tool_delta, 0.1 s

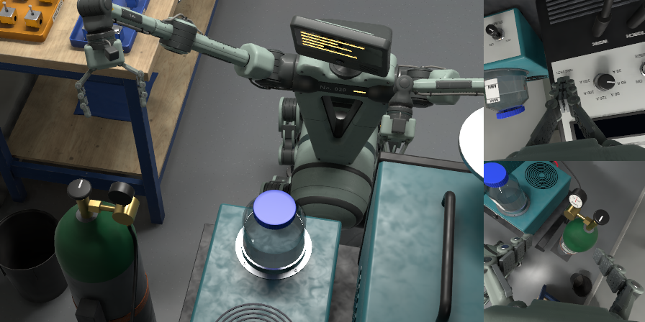R -316 1381 1206, 14 80 -58, -97 0 -23, 116. L 341 1600 1157, -17 47 -87, 98 0 -19, 0. Camera 2500, -1 79 61, 100 2 0

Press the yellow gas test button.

R500500500 L499500502500500500500
